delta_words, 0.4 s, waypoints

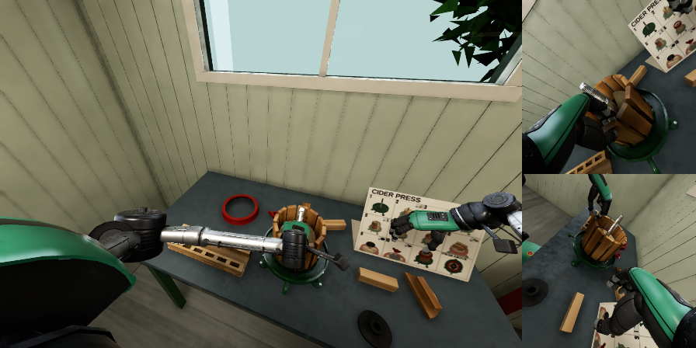R 466 499 324, 0 100 0, -86 0 51, 65, tips 15 6 124, 21 87 126, 4 87 126, -13 87 122, -27 89 109. L 117 522 326, -1 99 13, -34 12 -93, 9, tips 14 -34 124, 24 -57 125, 6 -57 126, -10 -43 56, -22 -41 51. Base. Camera 770, 0 58 81, 100 0 0

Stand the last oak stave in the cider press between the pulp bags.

R right 0 close 1t500500500m500500500r500501500l500500500 L left 1 away 4 tipnear 1 ccw 1 close 9t502480493i497510496m499511494r500500500l501500500 B500500500
